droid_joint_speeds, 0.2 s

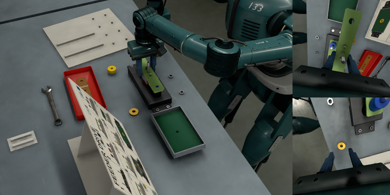R joints 99 84 -110 139 -98 82 -30, 283 -301 77, -1 0 -100, 100 -8 -1, 46. L joints 100 3 -96 82 -79 86 -17, 439 -64 158, 0 -1 -100, 100 -8 0, 36. Torso joints 405. Base. Camera 933 973 1128, -31 -65 -69, -90 44 -2

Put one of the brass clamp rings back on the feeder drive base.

[-0.34, -0.11, -0.19, -0.13, -0.41, -0.35, 0.06, 0.58, -0.01, -0.59, 0.05, -0.30, 0.02, 0.00, 0.29, 0.76, 0.000, 0.000, 0.000, 0.00]
